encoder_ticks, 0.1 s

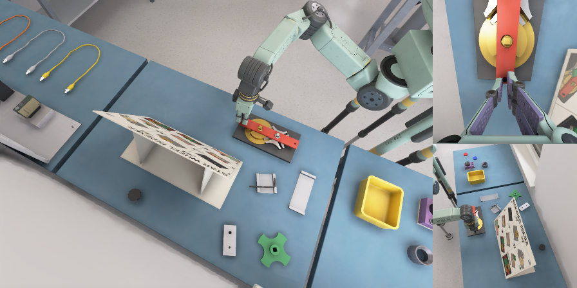R joints 43 108 -81 98 -70 96 -99, 716 81 61, -1 1 -100, 39 92 1, 8. Torso joints 572. Base. Camera 823 506 776, -1 -40 -92, -100 -2 2
2534,3277,1128,3162,1251,3139,920,8,572,0,0,2048

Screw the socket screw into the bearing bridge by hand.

2541,3290,1119,3170,1256,3125,1032,7,571,0,0,2048
